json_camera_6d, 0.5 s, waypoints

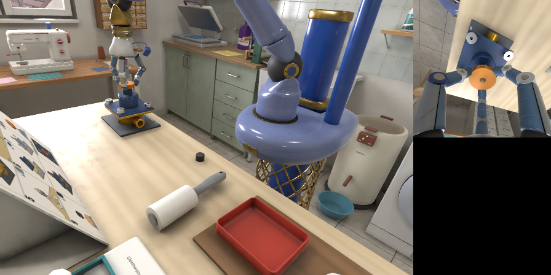R -270 -186 846, -6 87 48, -83 23 -52, 44, tips 0 -28 146, 27 16 146, -27 15 146. Base. Camera 410, 6 -88 -48
{"arm": {"position": [-0.270, -0.186, 0.846], "rotation": [0.561, 0.429, -0.708, -0.826, 0.227, -0.517], "gripper": 0.044, "thumb": [0.000, -0.028, 0.146], "index": [0.027, 0.016, 0.146], "middle": [-0.027, 0.015, 0.146]}, "base": [0.000, 0.000, 0.000]}

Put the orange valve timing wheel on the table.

{"arm": {"position": [-0.269, -0.196, 0.840], "rotation": [0.561, 0.429, -0.708, -0.826, 0.227, -0.517], "gripper": 0.029, "thumb": [0.000, -0.012, 0.140], "index": [0.007, 0.004, 0.137], "middle": [-0.007, 0.005, 0.137]}, "base": [0.000, 0.000, 0.000]}
